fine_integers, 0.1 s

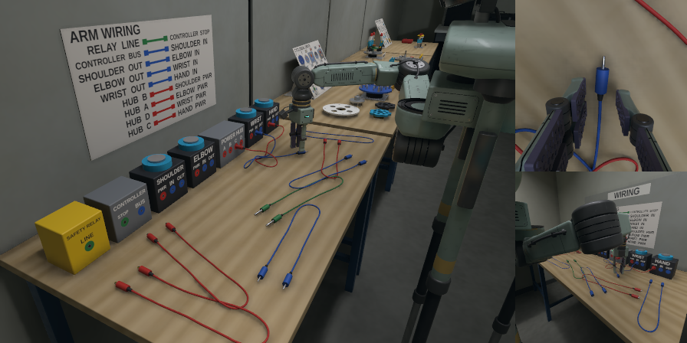R 621 -179 40, 0 0 -100, -78 62 0, 30. Base. Camera 203 954 547, 41 -79 -46, -89 -46 0
62066,-17881,4028,13627,-28260,-33,3047,0,0,0

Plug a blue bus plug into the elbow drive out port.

62086,-17939,2247,13661,-28332,-20,3045,-4,3,1
